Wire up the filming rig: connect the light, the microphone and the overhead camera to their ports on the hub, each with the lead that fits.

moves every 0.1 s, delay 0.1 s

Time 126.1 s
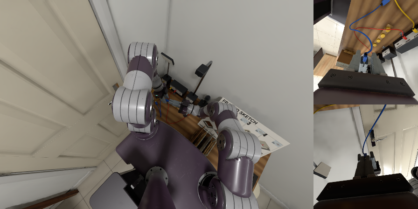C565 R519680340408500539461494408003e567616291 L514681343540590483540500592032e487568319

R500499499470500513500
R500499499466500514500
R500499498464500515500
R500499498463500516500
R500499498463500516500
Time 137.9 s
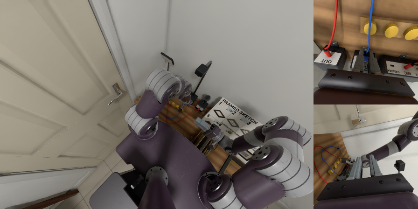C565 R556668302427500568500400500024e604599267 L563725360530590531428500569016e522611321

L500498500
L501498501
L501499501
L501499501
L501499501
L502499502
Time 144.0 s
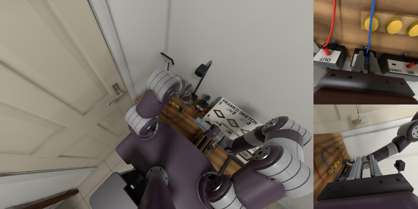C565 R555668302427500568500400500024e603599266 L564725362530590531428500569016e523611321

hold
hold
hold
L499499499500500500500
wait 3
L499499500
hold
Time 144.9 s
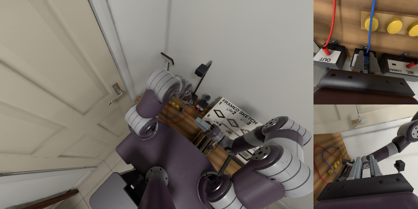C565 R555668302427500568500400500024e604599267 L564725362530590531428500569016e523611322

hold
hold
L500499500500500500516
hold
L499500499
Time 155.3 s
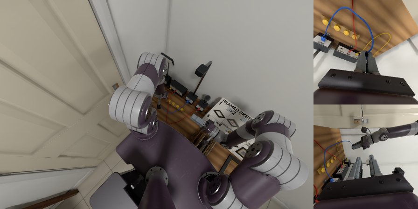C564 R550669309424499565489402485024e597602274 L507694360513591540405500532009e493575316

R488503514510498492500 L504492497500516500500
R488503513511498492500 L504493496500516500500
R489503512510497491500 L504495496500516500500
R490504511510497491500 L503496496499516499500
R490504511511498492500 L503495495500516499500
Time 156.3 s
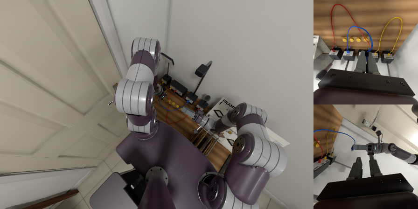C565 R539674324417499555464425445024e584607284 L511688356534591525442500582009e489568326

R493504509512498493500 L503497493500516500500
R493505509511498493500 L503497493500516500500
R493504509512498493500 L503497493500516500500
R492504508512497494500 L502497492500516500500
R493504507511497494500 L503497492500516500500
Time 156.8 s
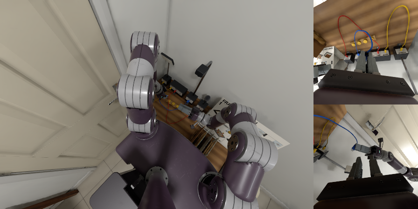C565 R534677331414497550459447426024e579613287 L513687352540591512473500596009e488566331

R493505506511498493500 L503497492500516500500
R493505507512498493500 L503497493500516500500
R494505507512498493500 L503497493500515499500
R495504506512498493500 L503498493500515499500
R494504506512498494500 L502499492500516500500
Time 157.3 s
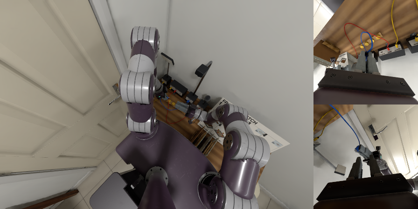C565 R530680335411498546458468415024e576616288 L514686349542591500501500600009e488565335

R494504506511497494500 L502499491500516500500
R495505505511497494500 L502499492500516500500
R496504504510498494500 L502498493500514500500
R496504503508499495500 L502498493500511500500
R497503502506499496500 L502499494500508500500
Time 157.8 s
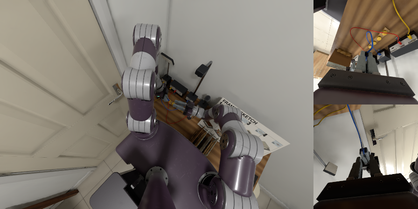C565 R527683339408499540460494409024e573621289 L515685345540591487532500595009e490565338

R499502501505500498500 L501499496500506500500
R500501500503500499500
hold
hold
hold
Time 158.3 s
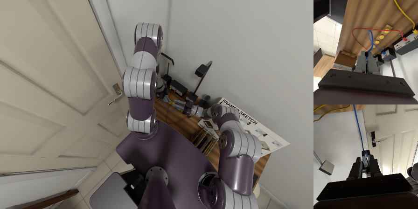C565 R527684340408500539461500408024e573622290 L516685344539591484539500592009e491565339

L500499498
R500498498
R501498497
hold
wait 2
R498499499500500500503
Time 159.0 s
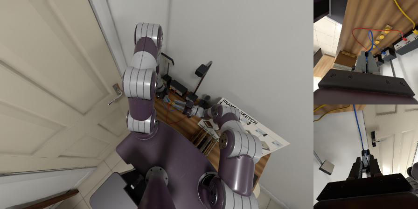C565 R527684339408500539461500408024e573622289 L516685344539591484539500592009e491565339

R497499500500500500497
R495499500
R494500501500500500496
R492500502
R491500502
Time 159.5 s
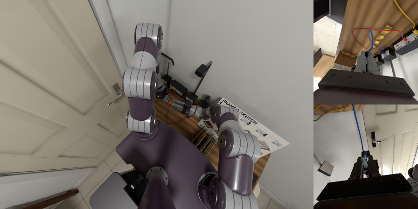C565 R524684340408500539461500408019e571622290 L516685344539591484539500592009e491565339

R492500502
R493499501
R495499501
R497500500500500500503
hold
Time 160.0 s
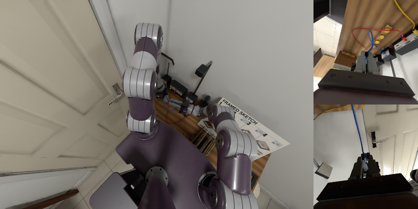C565 R520685342408500539461500408019e568622291 L516685344539591484539500592009e491565338

R499499499500500500496
R500499499
hold
hold
R500499498
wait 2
R500499499500500500484
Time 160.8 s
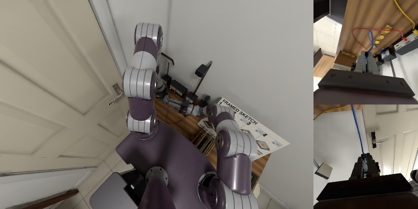C565 R520685342408500539461500408016e568623291 L516685344539591484539500592009e491565338

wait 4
R500499498
hold
L500499499
hold
hold
L500499499500500500523
hold
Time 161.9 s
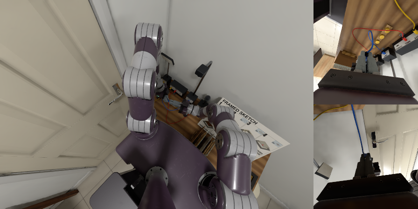C565 R520685342408500539461500408003e568622291 L516685344539591483539500592010e491565339

hold
hold
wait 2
R500499499496500502500
R500499498487500506500
R500499498478500509500
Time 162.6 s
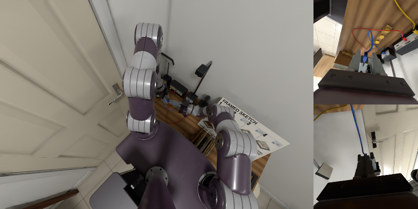C565 R520685342408500539461493408003e568623291 L516685344539591483539500592032e491565339

R500499499470500512500
R500499499466500515500
R500499499464500516500
R500499498463500516500
R500499498463500515500
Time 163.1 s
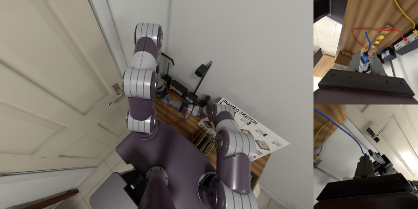C565 R520685342408500539469438428003e568622292 L516685344539591483539500592032e491565339

R500499499464500515500
R500498499465500515500
R500499498468500514500
R500499499475500511500
R500499499484500507500
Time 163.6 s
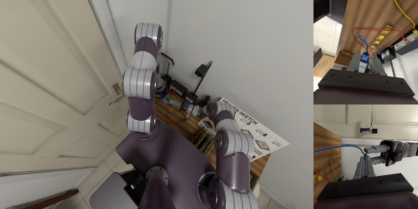C565 R520685342408500539493401485003e568621293 L516685344539591483539500592032e491565339

R500499499493500503500
R500499498
hold
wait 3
L501499498
hold
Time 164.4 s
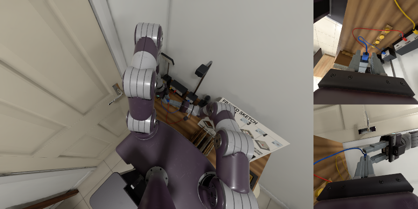C565 R520685342408500539500400500003e569621294 L516685344539591483539500592032e491565339

hold
hold
L500500498500500500493
L500500498500500500489
hold
L500499498501500500479
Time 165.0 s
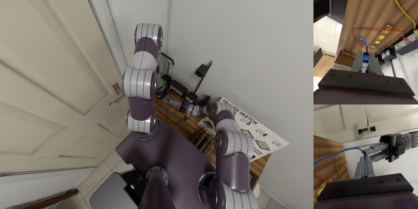C565 R520685342408500539500400500003e569621294 L516685344539591483539500592021e491565339

hold
L500499498500500500500
hold
hold
hold
R500499499500500501521
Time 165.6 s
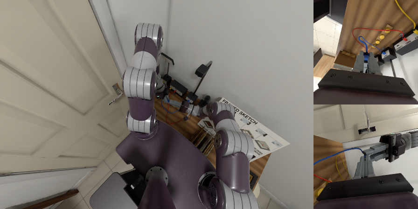C565 R520685342408500539500400500003e569621294 L516686344539591484539500592016e491565338

hold
hold
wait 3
R502499497
R506499496
R511499494
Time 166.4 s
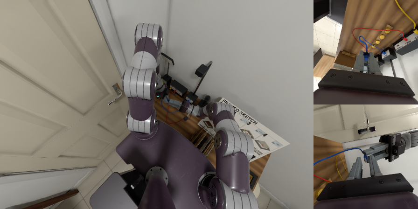C565 R520685342408500539500400500024e569622293 L516686344539591484539500592016e491565338

R515499492
R515499492
R512499494
R507499496
R503499498
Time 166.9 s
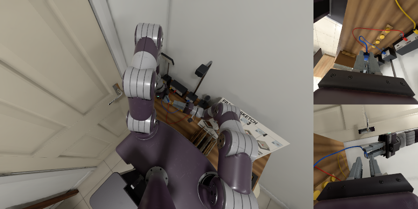C565 R527685339408500539500400500024e574621292 L516686344539591484539500592016e491565339

hold
hold
R503497494500501500500 L501499500500498500500
R507494489500503500500 L502500501500496500500
R510492485500504500500 L502501502500493500500
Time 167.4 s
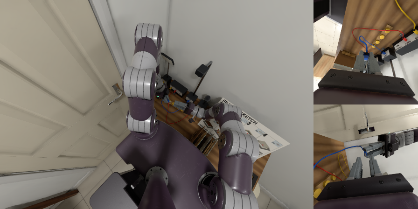C565 R529684338408500540500400500024e575620292 L516686344539591484538500593016e491565338

R513491482500504500500 L503501504501491500500
R516489477500505500500 L504503507501489500500
R520487473501507500500 L506505508500487500500
R522486471501507500500 L507507509500486500500
R522486471500506500500 L507508509500485500500
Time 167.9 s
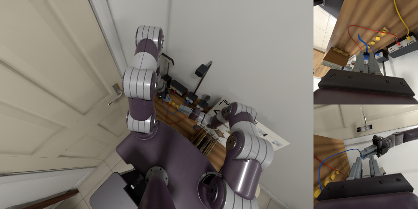C565 R538679326414500551500400500024e586610286 L519688348542591492517500598016e492568339

R520487471500506500500 L508508510501485500500
R519487471500507500500 L509509510501486500500
R520486471501507500500 L509511509501486500500
R520486472501507501500 L509512510501486500500
R517488475500506501500 L510512511500486500500
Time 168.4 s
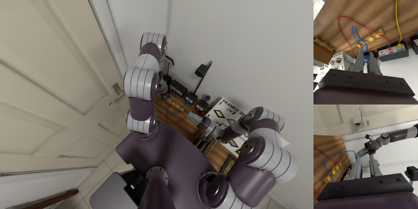C565 R548672312421501562499400500024e596603277 L523694354542591503492500600016e495573338

R514490479500504500500 L510512512500486500500
R511493484501503500500 L510513512501486500500
R508495489 L510514512501486500500
R504497494500501500500 L511516513501486500500
L511518514501486500500
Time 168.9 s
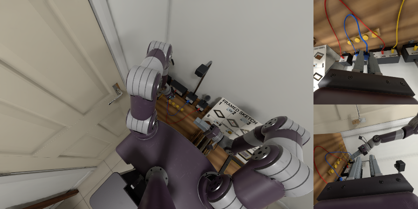C565 R556668302427500568500400500024e604600267 L529702361540591514466500594016e500582338

L511521514500485500500
L513523514500485500500
L515525515501486500500
L516525514501487500500
L514522512501488500500
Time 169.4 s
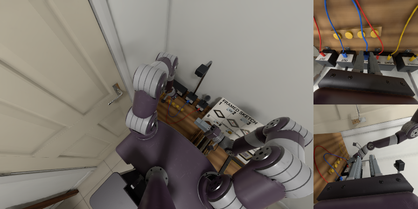C565 R556668301427501569499400500024e605599266 L537716370533591525439500579016e510599338

L511519510501490500500
L509514508501492500500
L507509506501495500500
L504504503500498500500
hold
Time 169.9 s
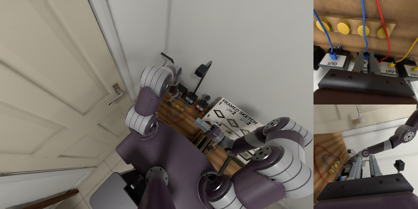C565 R556668301427501569499400500024e604599266 L542725375529591530428500569016e513607337

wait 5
L499499499
hold
hold
hold
L500499500
L501498501
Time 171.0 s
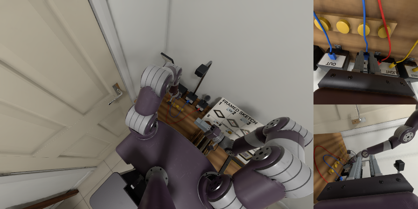C565 R556668301427501569500400500024e605599266 L542725375529591530428500569016e514607338

L502498501
L503498501501500499500
L504498502
L504497502
L503498502
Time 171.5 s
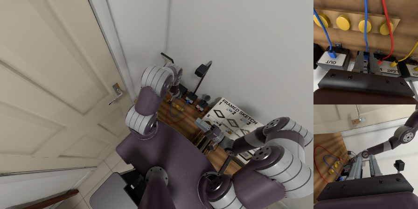C565 R556668301427501569500400500024e605599266 L544725377530590531428500569016e514607338

hold
L501499500
L501498500
L501498500
L501499501
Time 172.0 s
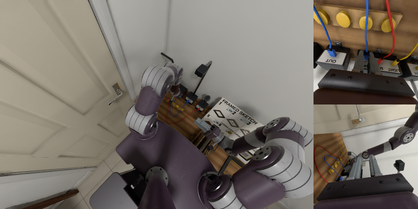C565 R556668301427501569500400500024e605599266 L545724378530590531428500569016e515607338

L501499501
L501499501
L501499501
L502499501
L502499501
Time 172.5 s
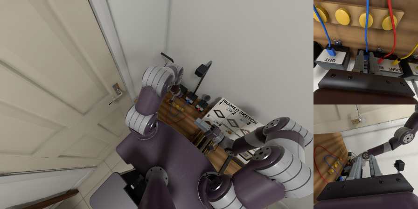C565 R556668301427501569500400500024e605599266 L546724378529591531428500569016e515608339

L502498502
L500499499500500500500
L500498499
hold
hold
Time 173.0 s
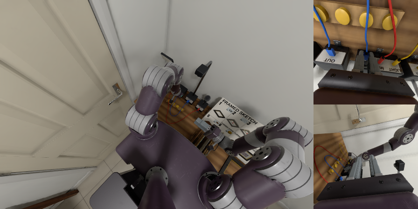C565 R556668301427501569500400500024e604599266 L546725378529591530427500569016e516608339

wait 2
L500498499501500499500
L501497500
L503497503
L505497504
L506497505
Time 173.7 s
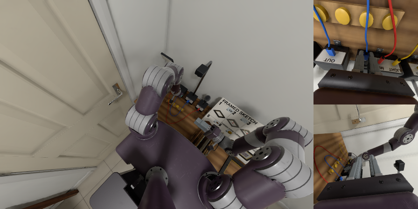C565 R556668301427501569500400500024e605599266 L546725379529591530427500569016e516608339

hold
L505497505
L506497505
L506497505
L505497504
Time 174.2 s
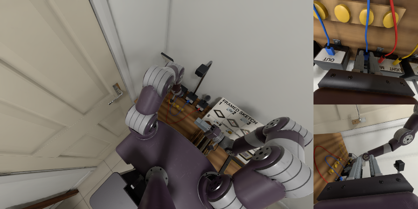C564 R556668302427501569499400500024e605599266 L548725380528591530427500569016e517608340

L505497504
L505497504
L506497505
hold
L507497506
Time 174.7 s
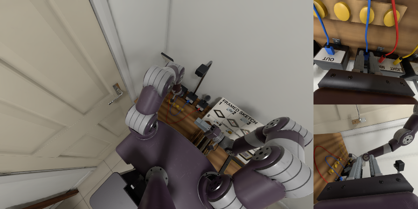C564 R556668302427501569499400500024e605599267 L548725380528591530427500569016e518608340

hold
hold
L503498502501500499500
L505497504502500498500
hold
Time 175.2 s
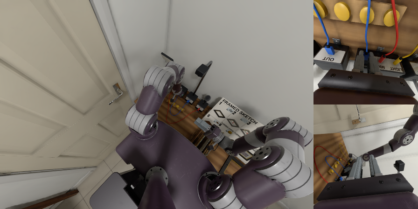C564 R556668302427501569499400500024e605599266 L548725380528591530427500569016e517608340

L505497503
L504497503
L503497502
L503497501
L502497500
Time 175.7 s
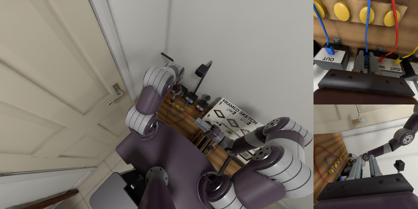C565 R556668302427501569500400500024e605599266 L548725380528591530427500569016e517608340

L501497499
hold
L500497498
hold
hold
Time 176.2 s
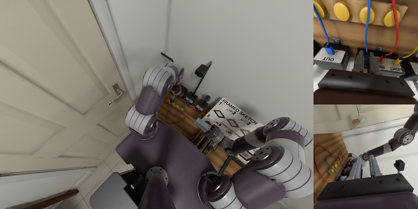C565 R556668301427501569500400500024e605599266 L547725379529591531427500569016e516608339

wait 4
L499497497
hold
L498497496
hold
hold
L498497495
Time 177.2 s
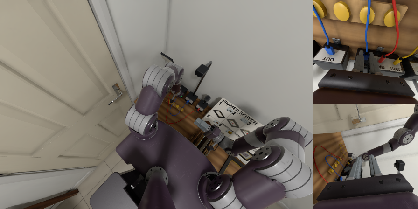C565 R556668301427501569500400500024e604599265 L547725379529590531427500569016e516608338

hold
hold
hold
L500498498500500500500
hold
hold
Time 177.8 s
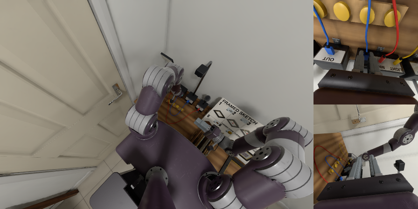C565 R556668301427501569500400500024e604599265 L547725379529590531427500568016e516608338

hold
L500499499500500500500
hold
hold
hold
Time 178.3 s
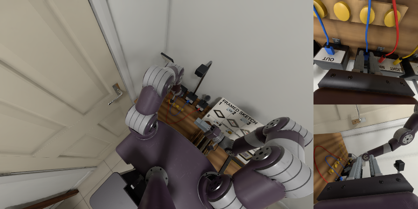C565 R556668301427501569500400500024e605599266 L547725380529591531427500568016e516608339

hold
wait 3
L500499499500500500516
hold
hold
hold
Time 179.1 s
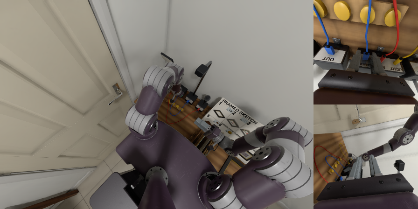C565 R556668301427501569500400500024e604599266 L547725380529591531427500568032e516608339

hold
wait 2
L498494497
L496489495500501499500
L495484495
L496481496
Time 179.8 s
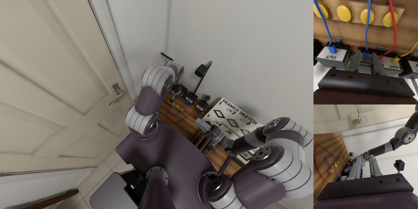C565 R556668301427501569500400500024e604599266 L546721378530590531428500569032e515604338

L497484497
L498489497
L499493498
hold
hold
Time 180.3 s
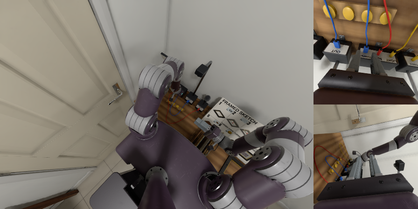C565 R556668301427501569500400500024e604599266 L545715378530590531428500569032e514599338

hold
L496496497501500500503
L492492495501500500510
L488489492501500499500
L484487489501500499509
L481483486501500499500
